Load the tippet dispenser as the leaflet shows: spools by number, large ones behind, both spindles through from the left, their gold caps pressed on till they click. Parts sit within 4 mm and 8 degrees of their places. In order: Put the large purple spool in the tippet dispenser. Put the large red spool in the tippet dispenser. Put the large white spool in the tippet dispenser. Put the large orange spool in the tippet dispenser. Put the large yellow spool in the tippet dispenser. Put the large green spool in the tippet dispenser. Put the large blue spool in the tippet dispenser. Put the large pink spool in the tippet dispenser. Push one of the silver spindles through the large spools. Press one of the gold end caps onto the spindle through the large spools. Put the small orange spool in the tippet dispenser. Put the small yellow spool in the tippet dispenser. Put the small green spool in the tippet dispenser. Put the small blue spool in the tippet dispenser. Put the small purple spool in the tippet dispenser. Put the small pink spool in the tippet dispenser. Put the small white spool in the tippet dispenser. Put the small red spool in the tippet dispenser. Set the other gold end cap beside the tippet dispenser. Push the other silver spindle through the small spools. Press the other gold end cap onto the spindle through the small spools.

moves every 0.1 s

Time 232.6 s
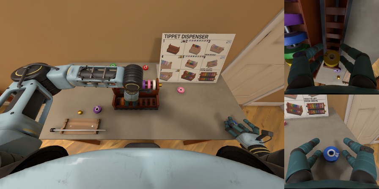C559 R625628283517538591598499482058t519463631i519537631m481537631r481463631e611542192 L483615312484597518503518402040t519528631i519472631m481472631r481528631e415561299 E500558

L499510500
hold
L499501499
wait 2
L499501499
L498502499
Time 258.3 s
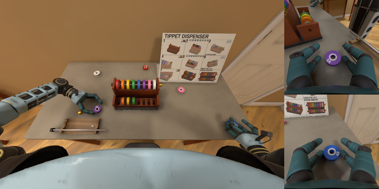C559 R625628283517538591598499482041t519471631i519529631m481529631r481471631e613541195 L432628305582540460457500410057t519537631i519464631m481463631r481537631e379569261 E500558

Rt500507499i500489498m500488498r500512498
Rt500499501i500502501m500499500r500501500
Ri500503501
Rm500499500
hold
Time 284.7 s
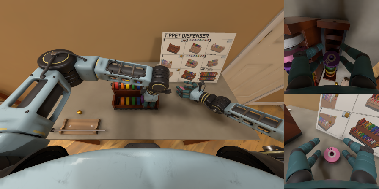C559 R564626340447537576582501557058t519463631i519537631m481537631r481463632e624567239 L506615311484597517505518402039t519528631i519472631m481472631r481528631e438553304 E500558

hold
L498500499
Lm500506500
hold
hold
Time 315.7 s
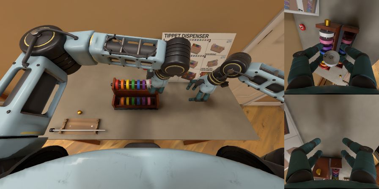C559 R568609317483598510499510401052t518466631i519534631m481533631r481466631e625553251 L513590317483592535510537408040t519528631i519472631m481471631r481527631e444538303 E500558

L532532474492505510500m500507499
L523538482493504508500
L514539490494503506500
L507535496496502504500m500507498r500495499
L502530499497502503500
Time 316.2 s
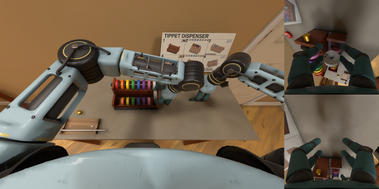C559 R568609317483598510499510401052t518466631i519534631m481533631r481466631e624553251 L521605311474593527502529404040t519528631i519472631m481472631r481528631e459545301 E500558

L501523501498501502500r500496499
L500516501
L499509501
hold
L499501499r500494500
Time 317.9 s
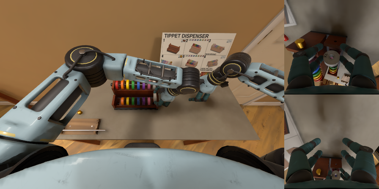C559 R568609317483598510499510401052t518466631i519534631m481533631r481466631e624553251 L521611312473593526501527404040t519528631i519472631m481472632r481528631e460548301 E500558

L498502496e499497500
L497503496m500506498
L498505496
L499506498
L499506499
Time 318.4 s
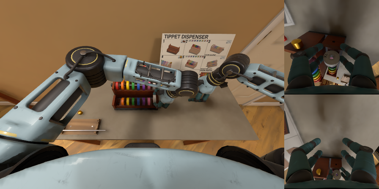C559 R568610317483598510499510401052t518466631i519534631m481533631r481466631e625553251 L521613311473593526501527404040t519528631i519472631m481472631r481528631e461549301 E500558

L499506499
L499506498
L499507498
L499507498r500495499
L499507499
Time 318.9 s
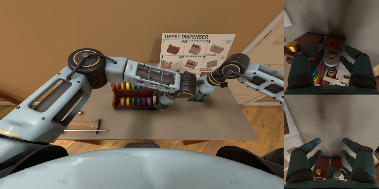C559 R568610317483598510499510401052t518466631i519534631m481533631r481466631e624553251 L521616311473593526501527404040t519528631i519472631m481472631r481528631e461551300 E500558

L499507499m500506499
L499507499
hold
hold
L499501499
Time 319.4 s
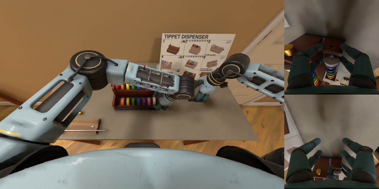C559 R568610317483598510499510401052t518466631i519534631m481533631r481466631e624553251 L521619311473593526501527404040t519528631i519472631m481472631r481528631e461552300 E500558

hold
L499500499
hold
Lr500495500
L499501499
L499503499
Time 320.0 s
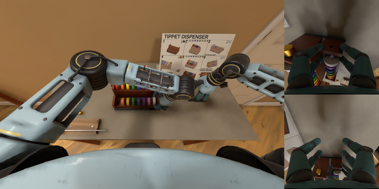C559 R568610317483598510499510401052t518466631i519534631m481533631r481466631e624553251 L521619311473593526501527404040t519528631i519472631m481472631r481528631e461552300 E500558

L499505499m500506500
L499505500r500494499
L499505500
L499505500
Lm500506499
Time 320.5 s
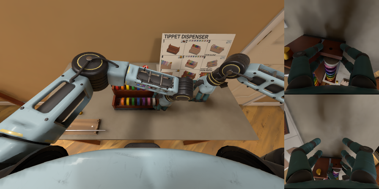C559 R568610317483598510499510401052t518466631i519534631m481533631r481466631e624553251 L521621311473593526501527404040t519528631i519472631m481472632r481528632e461553300 E500558

hold
hold
Lt500505500i500495500m500500499r500500499
Lt500506500i500494500m500498499r500501499
Lm500498499r500502499
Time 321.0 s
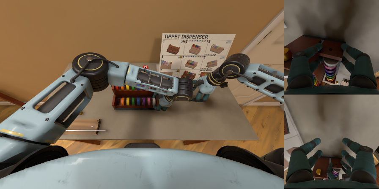C559 R568610317483598510499510401052t518466631i519534631m481533631r481466631e624553251 L521622311473593526501527404047t519532631i519469631m481471631r481529631e461554300 E500558

Lm500498499r500502499
Lm500497500r500503500
Lm500496500r500504500
hold
hold
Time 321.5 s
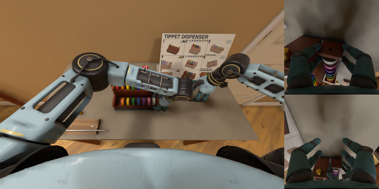C559 R568610317483598510499510401052t518466631i519534631m481533631r481466631e624553251 L521622311473593526501527404052t519534631i519466631m481467631r481533631e461554300 E500558

hold
L499494499
L498488498
L498478497
L499470497501500499500
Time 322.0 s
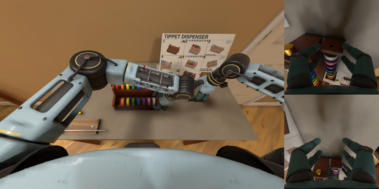C559 R568610317483598510499510401052t518466631i519534631m481533631r481466631e624553251 L521618311473593526501527404052t519534631i519466631m481466631r481534630e461552300 E500558

L504460499502499496500
L510454504503499491500e495478501
L513454515504498486500
L512459526506498481500
L503466533506498479500
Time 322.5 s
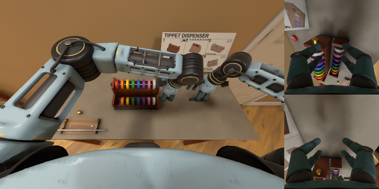C559 R568609317482598510499510401052t518466631i519534631m481533631r481466631e624553251 L526599316488595531508532405052t519534631i519466631m481466631r481534630e456543301 E500558

L495472535506498478500t500503500i500497500m500497501r500503501
L487477534506498477500
L484480533506498477500m500497500
L482484531505498477500
L481487531504498477500e448510497
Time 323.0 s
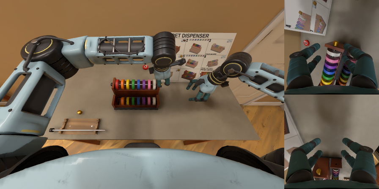C559 R568609317482598510499510401052t518466631i519534631m481533631r481466631e625553251 L522590331518591538522534408057t519537631i519464631m481463631r481536631e437544303 E500558

Re499500502 L480490531503498477500
L479492531503499477500
L479495532502499476500
L479499532502499476500
L480502533501499476500
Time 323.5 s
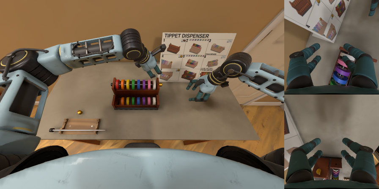C559 R568609317482598510499510401052t518466631i519534631m481533631r481466631e625553251 L514587344546579541534527410057t519537631i519464631m481463631r481537631e418550300 E500558

L481504534501500476500
L482508535500500476500
L483512536500500476500
L484518537499501477500
L486523539499501477500
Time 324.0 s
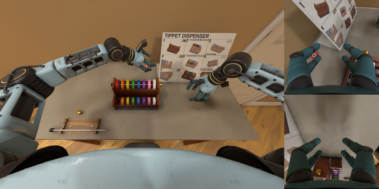C559 R568609317483598510499510401052t518466631i519534631m481533631r481466631e625553251 L508592360570559539540513409057t519537631i519464631m481463631r481537631e407562294 E500558

L488529542499501477500
L489533543499501477500
L492532538499501481500
L495528529500501486500
L499518516500500492500
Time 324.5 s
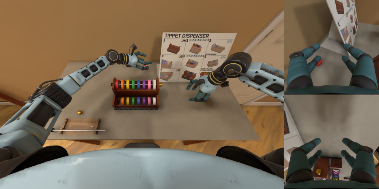C559 R568609316483598510499510401052t518466631i519534631m481533631r481466631e625553250 L505604375584539537540500408057t519537631i519464631m481463631r481537631e414578292 E500558

hold
hold
hold
hold
hold
B504500500
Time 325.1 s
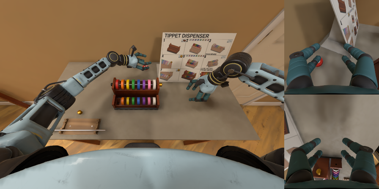C559 R568609316483598510499510401052t518466631i519534631m481533631r481466631e625553250 L505605376585538537541499409057t519537631i519464631m481463631r481537631e417580292 E500558

B514500500
L499500500 B527500501
B536500501
B537500501
B530500500
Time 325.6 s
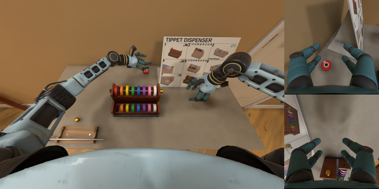C559 R568609317483598510499510400052t518466631i519534631m481533631r481466631e625553250 L505605377585538537541499409057t519537631i519464631m481463631r481537631e417580291 E500558

B517500500
hold
hold
hold
hold
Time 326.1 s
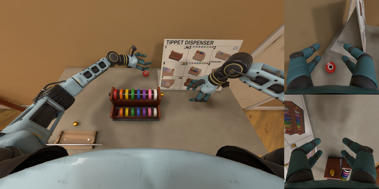C559 R568609317483598511499511401052t518466631i519534631m481533631r481466631e625553251 L505604377585538537540500409057t519537631i519464631m481463631r481537631e416581293 E500558

hold
hold
hold
hold
hold
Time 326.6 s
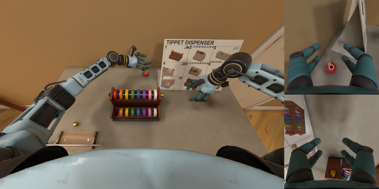C559 R568609316483598510499510401052t518466631i519534631m481533631r481466631e625553250 L505605376585538537540500409057t519537631i519464631m481463631r481537631e417580292 E500558

hold
L500506500
L501512499
L502522499
L502528499
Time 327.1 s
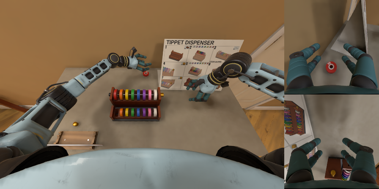C559 R568609316483598510499510401052t518466631i519534631m481533631r481466631e625553250 L506608377585538537540499409057t519537631i519464631m481463631r481537631e418582291 E500558

L502533500
L501534500500501500500
L500533499
L499532498
L499526497
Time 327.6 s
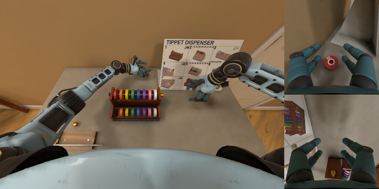C559 R568609316483598510499510401052t518466631i519534631m481533631r481466631e625553250 L506622377585538536539499408057t519537631i519464631m481463631r481537631e425588289 E500558

L499518498
L499510499
hold
hold
hold
L499501499
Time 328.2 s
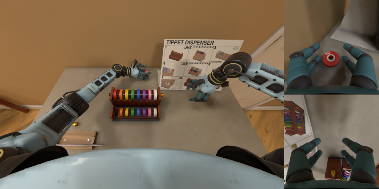C559 R568609316483598510499510401052t518466631i519534631m481533631r481466631e625553250 L507627377585538536539499408057t519537631i519464631m481463631r481537631e427590289 E500558

L498502500t500496500i500503500m500504500r500497500
L498502500t500494499i500510499m500510499r500490499
L498501501t500497500i500503500m500504500r500497500
L499500500t500492499i500512498m500512499r500488498
Lt500501500i500498500m500498500r500502500
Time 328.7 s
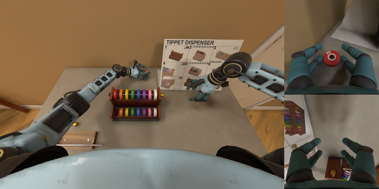C559 R568609316483598510499510401052t518466631i519534631m481533631r481466631e625553250 L506628377585538536540499408045t519531631i519470631m481470631r481530631e428590289 E500558

hold
Lt500502500i500496500m500497500r500503500
Li500498500r500501500
Lt500496500i500503500m500504500r500496500
Lt500493499i500510499m500511499r500489498
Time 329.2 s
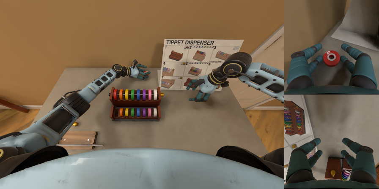C559 R568609317483598510499510401052t518466631i519534631m481533631r481466631e625553250 L506628377585538536540499408044t519530631i519470631m481469631r481530631e428590289 E500558

Lt500484496i500525493m500525493r500475493
Lt500478492i500534486m500535486r500465485
Lt500504502i500494502m500500501r500500501
Lt500512504
hold
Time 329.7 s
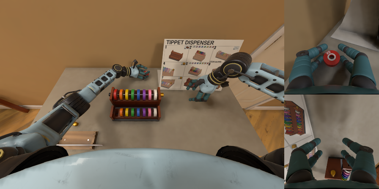C559 R568609317483598510499510401052t518466631i519534631m481533631r481466631e625553251 L506628377585538536540499408030t519525631i519479630m481471631r481530631e428590289 E500558

hold
hold
Li500498500r500498500
Lr500497499
L499496499m500502499
L499489498
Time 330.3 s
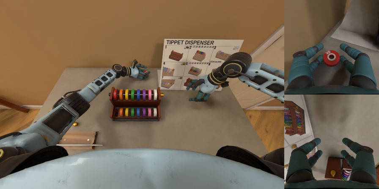C559 R568609317483598510499510401052t518466631i519534631m481533631r481466631e625553251 L506628377585538536540499408040t519528631i519472631m481470631r481529631e428590289 E500558

L499482499m500503499r500497499
L499477498
L499480499
L499487498m500504500r500497500e494493503
Lr500496500
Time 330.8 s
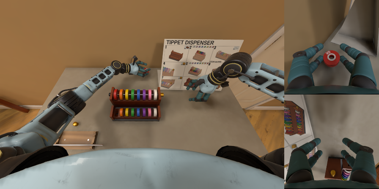C559 R568609317483598510499510401052t518466631i519534631m481533631r481466631e625553250 L506621377585538537540499408040t519528631i519472631m481471631r481529631e424588290 E500558

hold
hold
Lm500504499
hold
R501499499 Lm500505499 B499500501
R503499499 Lr500495499 B498501502
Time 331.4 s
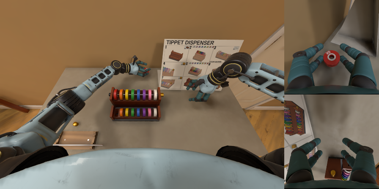C559 R568609316483598510499510401052t518466631i519534631m481533631r481466631e625553250 L506621377585538536540499408040t519528631i519472631m481471631r481529631e424587290 E500558

R505499499500501500500 B497502504
R507499500 B496503506
R509499501500502500500 Lm500505499 B495504508
R512499501500502500500 L499499499 B494505509
R514499501500503500500 B493506511
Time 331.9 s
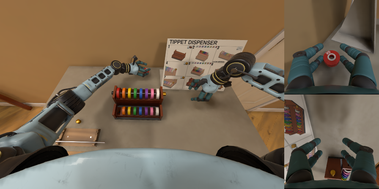C559 R572609317482598510497510401052t518466631i519534631m481533631r481466631e625552248 L506621377585538536540499408040t519528631i519472631m481471631r481529631e424587290 E500558

R517499501500503500500 Lr500494498 B492506513
R519499501500504499500 B491507514
R521500501500504499500 Lm500506499 B489508515
R523500500500504499500 Lr500494499 B488509516
R524499500500504500500 B488509518
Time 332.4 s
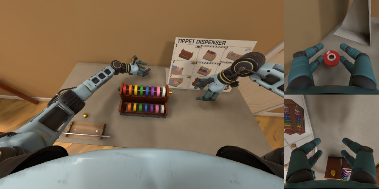C559 R580609318483598511492510401052t518466631i519534631m481533631r481466631e626551244 L506621377585538536540499408040t519528631i519472631m481471631r481529631e424587290 E500558

R526499500501504500500 B488509518
R527499501500505500500 B487509519
R529500501500505499500 B486510520
R529499499500505499500 B486510521
R529499499500505499500 Lm500507499 B486510521
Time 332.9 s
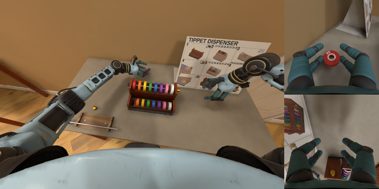C559 R592609319484598512486510402052t518466631i519534631m481533631r481466631e626549240 L506621377585538536540499408040t519528631i519472631m481471631r481529631e424587290 E500558

R530499499500505500500 B486510521
R531499499500505500500 Lr500493500 B486511521
R531499498501505500500 B486511521
R530499497501505499500 B486511521
R529499496500505499500 Lr500493499 B486510520
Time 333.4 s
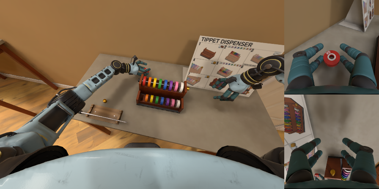C559 R605609318485598514478510403052t518466631i519534631m481533631r481466631e627547235 L506621377585538536540499408040t519528631i519472631m481472631r481529632e424587290 E500558

R528499496500505499500 B486510520
R528499496500505500500 B487509519
R527499497500505500500 Lr500492498 B487509518
R525499496500504500500 Lm500507498 B488509517
R523499496500504499500 B489508516
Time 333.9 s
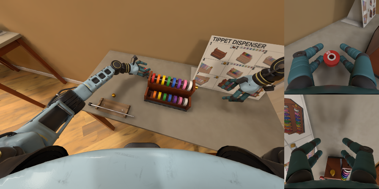C559 R617609317485598514472510405052t518466631i519534631m481533631r481466631e626546233 L506621377585538536540499408040t519528631i519472631m481471631r481528632e424587290 E500558

R521499495500504499500 B490507515
R520499496500504499500 B491507514
R518500496 B492507513
R515499496500503500500 Lm500508499 B493506511
R512499497 B494504509
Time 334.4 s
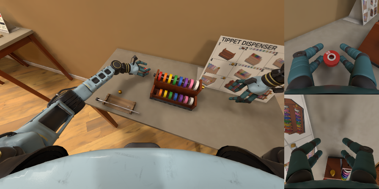C559 R625609316487598515467510406052t518466631i519534631m481533631r481466631e627545232 L506621377585538536540499408040t519528631i519472631m481471631r481528631e424587290 E500558

R511499497500502500500 Lr500492498 B495503507
R509499497 B496503506
R506499498500501499500 B497502504
hold
R501499499
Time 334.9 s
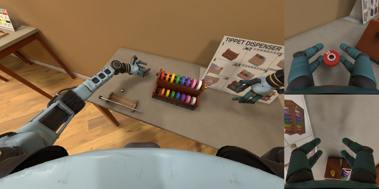C559 R629609315487598515466510407052t518466631i519534631m481533631r481466631e627545231 L506621377585538536540499408040t519528631i519472631m481471631r481528631e424587290 E500558

Lm500509499
hold
hold
Lr500492498
Lm500509498
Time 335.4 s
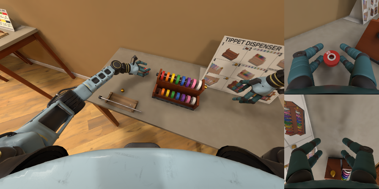C559 R629609315487598515466510407052t518466631i519534631m481533631r481466631e626545231 L506621377585538536540499408040t519528631i519472631m481472631r481528631e424587290 E500558

hold
hold
L499493497503502502500
L499488495507503505500
L499485491512506508500
L500485488515508510500
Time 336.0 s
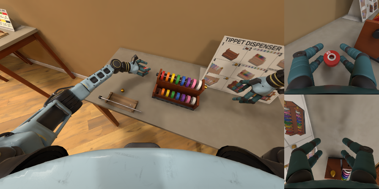C559 R629609315487598515466510407052t518466631i519534631m481533631r481466631e626545231 L506618376584540536536510407040t519528631i519472631m481472631r481529631e421586290 E500558

L499487486516509511500
L499489485517510512500
L499492485517510512500r500491498
L499493485517511512500
L499493486517511512500
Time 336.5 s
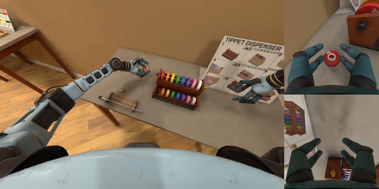C559 R629609315487598515465510407052t518466631i519534631m481533631r481466631e626545231 L506614370582546535518537409040t519528631i519472631m481472631r481529631e415583290 E500558

L498493487517511512500m500509498
L498493487516511512500
L498494487516512512500
L499494487516512512500e493490502
L499495488516512512500r500490498
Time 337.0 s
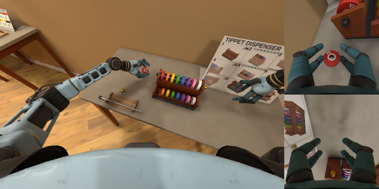C559 R629609315487598515466510407052t518466631i519534631m481533631r481466631e626545231 L506612365579552534495559420040t519528631i519472631m481472631r481529631e411580289 E500558

L500495488516512512500
L500495489516513511500
L499495489516513511500
L499496488515513511500
L499496488515513512500
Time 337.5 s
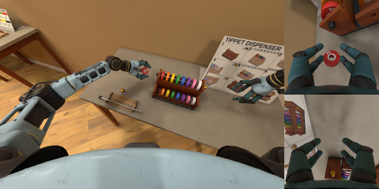C559 R629609315487598515466510407052t518466631i519534631m481533631r481466631e626545231 L506611361576557532471573438040t519528631i519472631m481472631r481529631e409577290 E500558

L500496488515514512500
L500496488515514511500m500509497
L499497489515514511500
L499496489515514511500
L499497489515514511500m500508498r500489498
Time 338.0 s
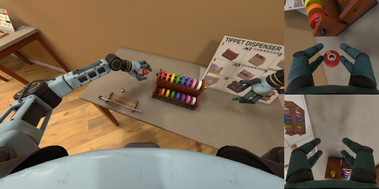C559 R629609315487598515466510407052t518466631i519534631m481533631r481466631e626545231 L506609356572562531449577463040t519528631i519472631m481472630r481529631e407575290 E500558

L499497489514515511500
L499497490514515511500
L500496490514515511500
L500497489514515510500m500509499
L500497489514516510500e499490503
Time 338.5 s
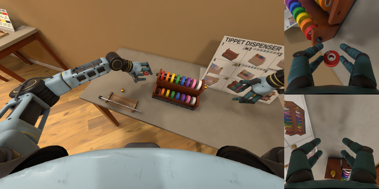C559 R629609315487598515466510407052t518466631i519534631m481533631r481466631e626545231 L506608352568567529432573492040t519528631i519472631m481471631r481528631e406572291 E500558

L499498489514516510500
L498498489513516511500
L499498489513516511500
L500497489513516510500
L500497489513517510500m500510498
